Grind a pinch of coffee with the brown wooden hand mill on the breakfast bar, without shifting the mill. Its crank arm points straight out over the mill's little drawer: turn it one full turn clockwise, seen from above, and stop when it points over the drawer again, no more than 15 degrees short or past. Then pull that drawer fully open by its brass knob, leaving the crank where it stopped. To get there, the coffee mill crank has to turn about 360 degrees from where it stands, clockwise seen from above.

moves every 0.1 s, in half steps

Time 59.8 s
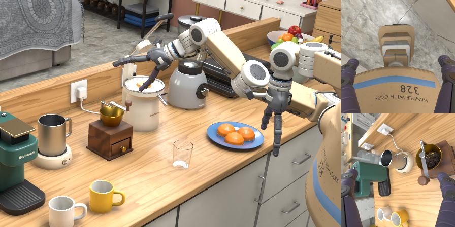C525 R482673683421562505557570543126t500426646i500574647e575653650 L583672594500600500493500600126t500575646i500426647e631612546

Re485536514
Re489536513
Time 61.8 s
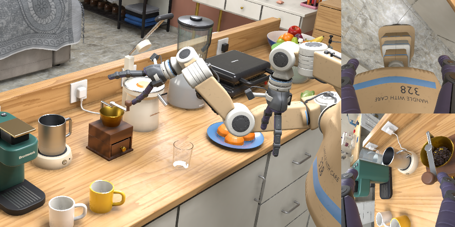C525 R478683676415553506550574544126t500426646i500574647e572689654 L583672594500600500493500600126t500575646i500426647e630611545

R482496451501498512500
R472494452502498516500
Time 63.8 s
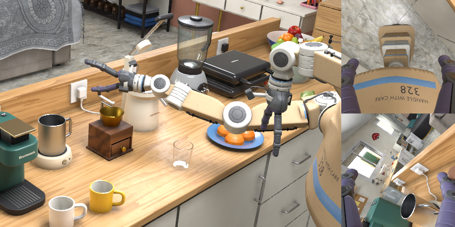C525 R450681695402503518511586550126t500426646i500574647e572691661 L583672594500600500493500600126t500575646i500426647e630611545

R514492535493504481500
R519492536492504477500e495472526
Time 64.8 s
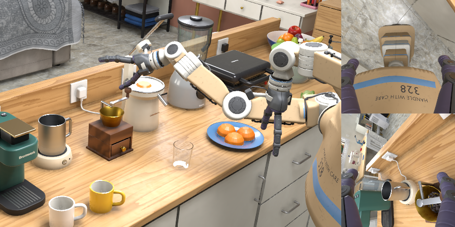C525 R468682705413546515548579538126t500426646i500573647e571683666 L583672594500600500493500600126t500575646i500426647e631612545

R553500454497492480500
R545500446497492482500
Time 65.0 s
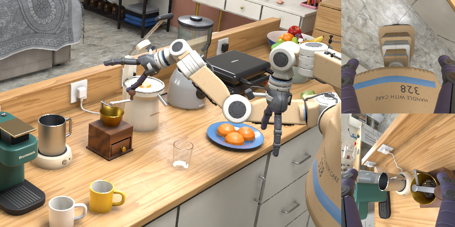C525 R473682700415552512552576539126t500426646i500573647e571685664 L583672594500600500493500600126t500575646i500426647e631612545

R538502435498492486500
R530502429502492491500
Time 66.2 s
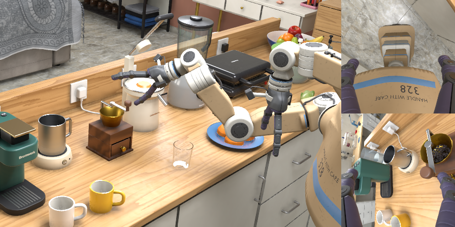C525 R481682676415552507549575544126t500426646i500574647e573695658 L584672594500600500493500600126t500575646i500426647e631612546

R504494499
hold
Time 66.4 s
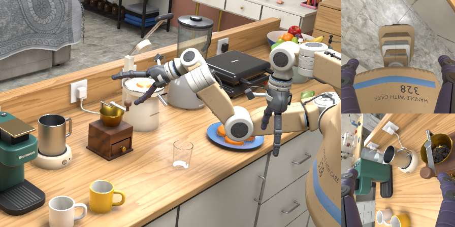C525 R481682676415552506549575544126t500426646i500574647e572695658 L583672594500600500493500600126t500575646i500426647e631612546

hold
hold
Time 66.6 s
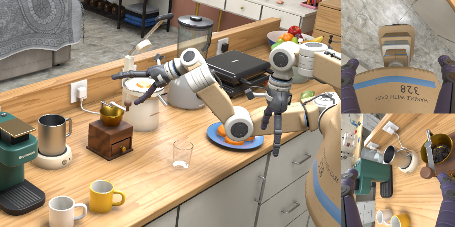C525 R481682676415552506549575544126t500426646i500574647e572695658 L583672594500600500493500600126t500575646i500426647e631612546

hold
R505494496
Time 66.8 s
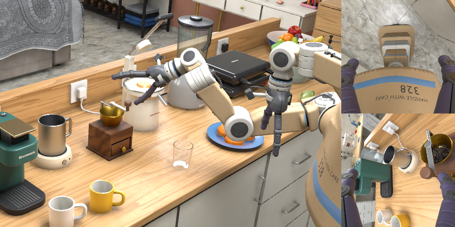C525 R481682676415552506550575544126t500426646i500574647e572695658 L583672594500600500493500600126t500575646i500426647e631612546

hold
hold
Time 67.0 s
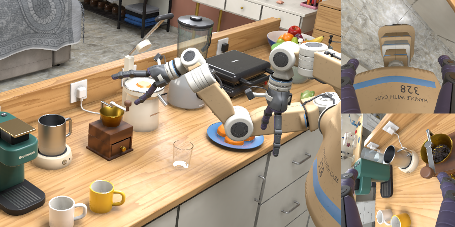C525 R481682675415552507549575544126t500426646i500574647e572695658 L583672594500600500493500600126t500575646i500426647e631612546

hold
R527504492506500498500t500512500i500488500
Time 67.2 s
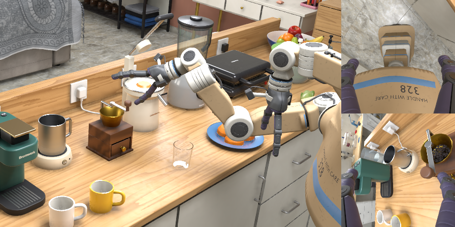C525 R482682675415552507550575545126t500426646i500574647e572695658 L583672594500600500493500600126t500575646i500426647e631612546

R548516485515502496500
R552540479528502490500t500511500i500489500
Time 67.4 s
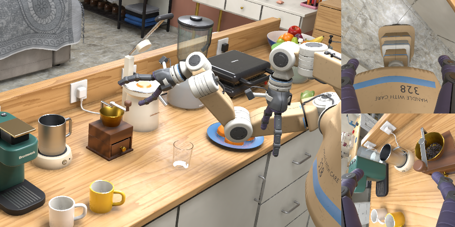C525 R487685674416553512551570549110t500437646i500563647e573698664 L584672594500600500493500600126t500575646i500426647e631612546

R546566479539500483500t500507499i500490499e523536581
R535588484544500479500t500506500i500489500
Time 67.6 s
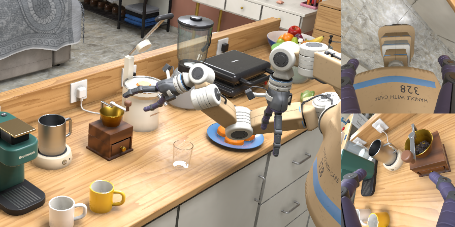C525 R491693672420556521556558559100t500441646i500558647e576702673 L584672594500600500493500600126t500575646i500426647e631612546

R524594489544500477500t500505500i500489500
R512594492543500475500t500506500i500488500
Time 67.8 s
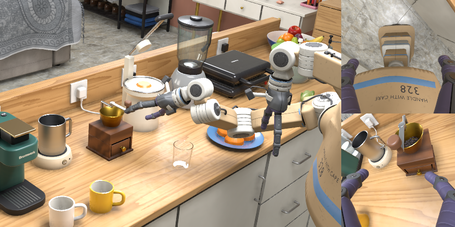C525 R493704672424558530560543567090t500444646i500551647e578704679 L583672594500600500493500600126t500575646i500426647e630612545

R503594497542500474500t500507500i500488500
R495592504542500472500t500508500i500488500
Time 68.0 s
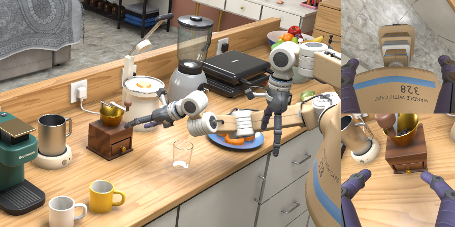C525 R493714672431560540564525573078t500449646i500543647e578706679 L583672594500600500493500600126t500575646i500426647e631612545

R488588508538500473500t500508500i500488500
R482582511529500477500t500508500i500488500
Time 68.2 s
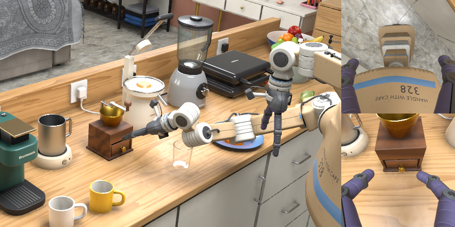C525 R491724674437560549566509575066t500454646i500537647e578708675 L583672594500600500493500600126t500575646i500426647e631612546

R482574516520500484500t500508500i500488500
R483560515510498491500t500508500i500489500
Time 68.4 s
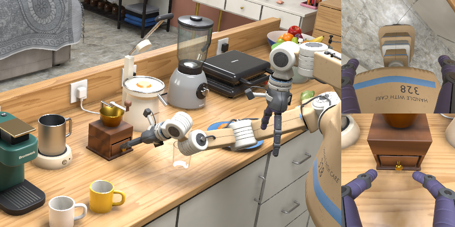C525 R488732676440560553566500575054t500459646i500530647e579711670 L583672594500600500493500600126t500575646i500426647e631612546

R487542514t500511500i500495500
R494522508t500512500i500495500
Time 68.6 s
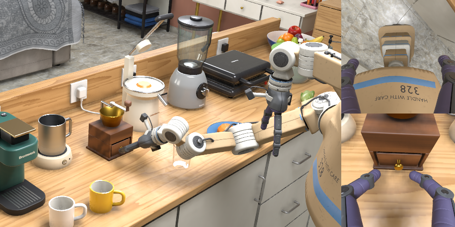C525 R487736677440561552566500575044t500465646i500526647e580713667 L583672594500600500493500600126t500575646i500426647e631612546

Rt500512500
Rt500503499i500493498
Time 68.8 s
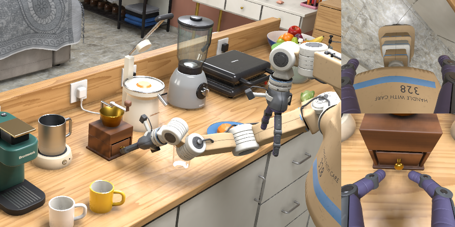C525 R487737677440561552566500576034t500473646i500524647e580714667 L583672594500600500493500600126t500575646i500426647e631612546

Rt500509497i500484495
Rt500504499i500496499
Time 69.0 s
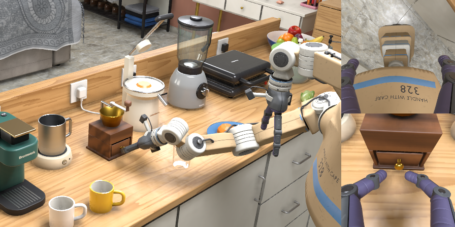C525 R487737677440561552566500576023t500476645i500515644e580714667 L583672594500600500493500600126t500575646i500426647e631612546

Rt500508498i500493498
R497500505t500499502i500509503
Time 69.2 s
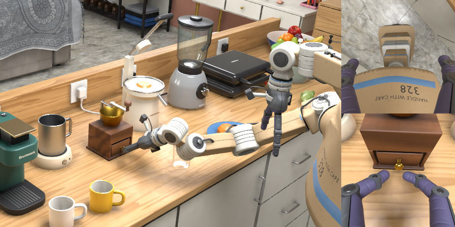C525 R487737677440561552565500576019t500479644i500515644e580714667 L583672594500600500493500600126t500575646i500426647e631612546

R488510516
R483516521502500501500
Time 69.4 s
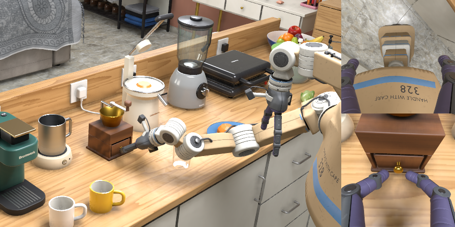C525 R485738680440560552566500575028t500476646i500521646e580714666 L583672594500600500493500600126t500575646i500426647e631612546

R485514519
R491510511
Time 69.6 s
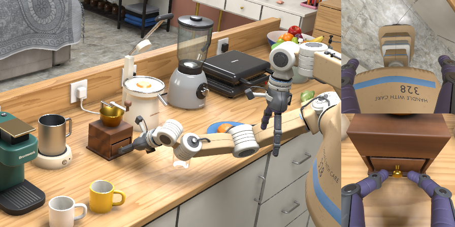C525 R483740682440560553566500575030t500476646i500523647e580714665 L583672594500600500493500600126t500575646i500426647e631612546

R497502503
hold
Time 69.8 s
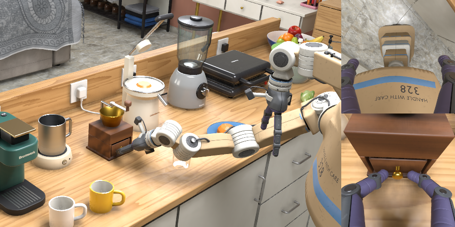C525 R482741682440560553566500575030t500476646i500523647e580714665 L583672594500600500493500600126t500575646i500426647e631612546

hold
R504494499500500500500
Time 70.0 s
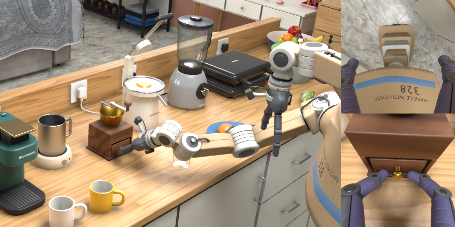C525 R482741682440560553566500575030t500476646i500523647e580714665 L583672594500600500493500600126t500575646i500426647e631612546

Rt500506500i500495500
hold
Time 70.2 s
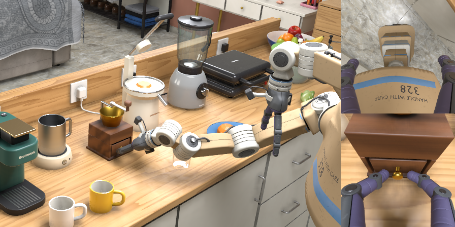C525 R482741682440560553566500575025t500479646i500521647e580714665 L583672594500600500493500600126t500575646i500426647e631612546

R504496499t500506500i500495500
Rt500506500i500495500
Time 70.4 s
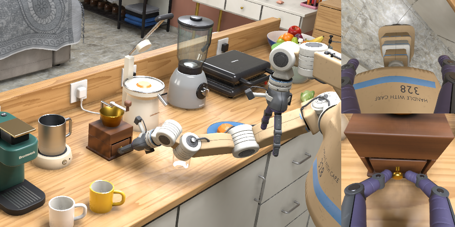C525 R482741682440560553566500575020t500482646i500519647e580714665 L583672594500600500493500600126t500575646i500426647e631612546

Rt500506500i500495500
Rt500501500i500495500
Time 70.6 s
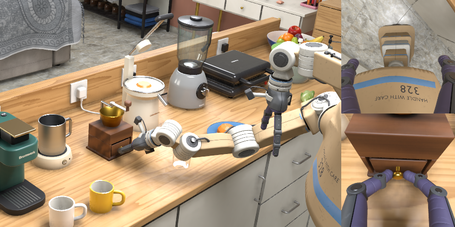C525 R482741682440560553566500576015t500484647i500516647e580714665 L583672594500600500493500600126t500575646i500426647e631612546

Rt500500499i500494500
Rt500507497i500493497
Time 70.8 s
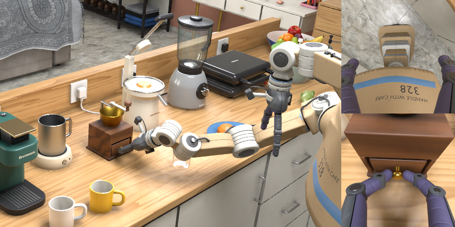C525 R482741682440560553566500575015t500483647i500514647e580714665 L583672594500600500493500600126t500575646i500426647e631612546

Rt500513495i500487494
Rt500518493i500482491
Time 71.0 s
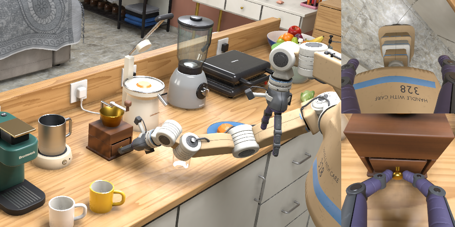C525 R482741682440560553566500576013t500484646i500514647e580714665 L583672594500600500493500600126t500575646i500426647e631612546

hold
Rt500515494
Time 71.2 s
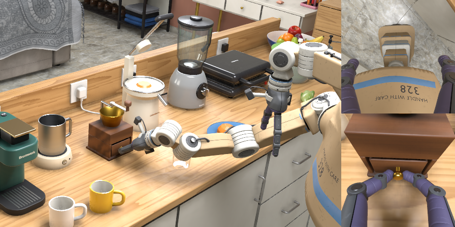C525 R482741682440560553566500576011t500485646i500514646e580714665 L583672594500600500493500600126t500575646i500426647e631612546

hold
hold
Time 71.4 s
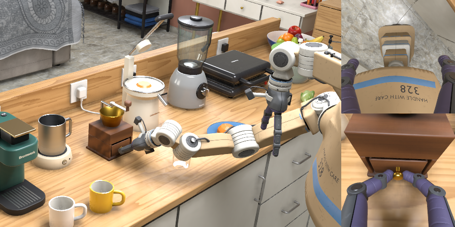C525 R482741682440560553566500576012t500485646i500514646e580714665 L583672594500600500493500600126t500575646i500426647e631612546

R512494492
R522494483
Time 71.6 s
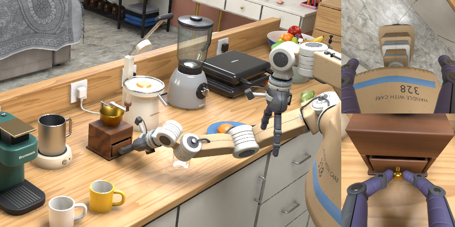C525 R483741681440560553566500576012t500485646i500514646e581714665 L583672594500600500493500600126t500575646i500426647e631612546

R531494477
R534494472
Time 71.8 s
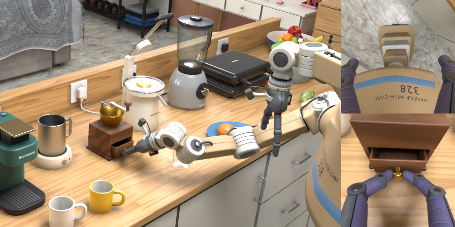C525 R486741679439560552565500576012t500485646i500514646e581716666 L583672594500600500493500600126t500575646i500426647e631612546

R535494469
R539494468e501500512
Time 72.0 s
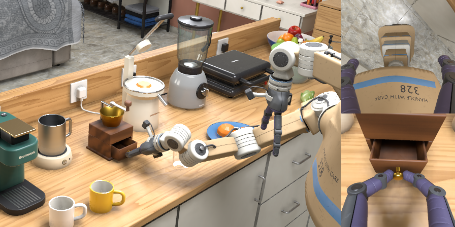C525 R489741676439560552565500576012t500485646i500514647e582717667 L584672594500600500493500600126t500575646i500426647e631612546

R536496471e499498513
R528494475
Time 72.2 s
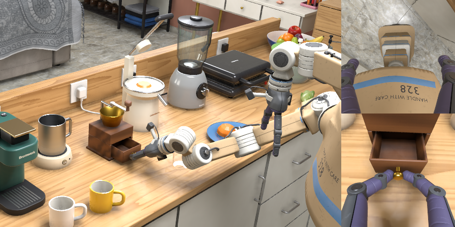C525 R493741673439560552565500576011t500486646i500514646e582716669 L583672594500600500493500600126t500575646i500426647e631612545

R522494481
R517496487
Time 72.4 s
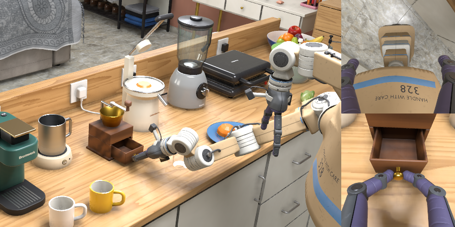C525 R495741671439560552565500576012t500486646i500514647e582716670 L583672594500600500493500600126t500575646i500426647e631612546

hold
hold
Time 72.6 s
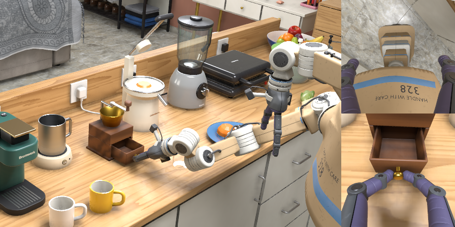C525 R495741671439560553565500576012t500486646i500514647e582715670 L583672594500600500493500600126t500575646i500426647e631612546

hold
Rt500511496i500485494
